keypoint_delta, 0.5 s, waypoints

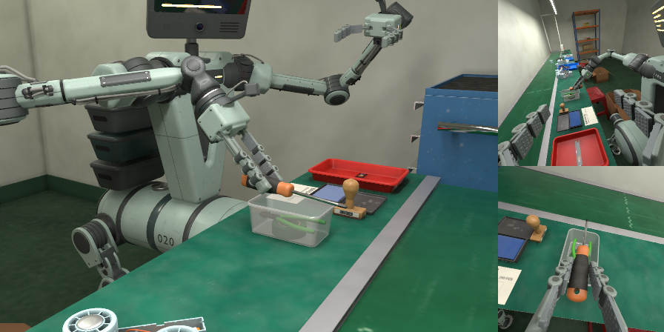R 34 241 779, 58 73 -37, -53 0 -84, 32. L 270 -4 1147, -61 28 -74, -78 -9 62, 116. Camera 335, 0 27 96, 100 -1 0

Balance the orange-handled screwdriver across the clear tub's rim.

R500513501514500520488500479 L500500500
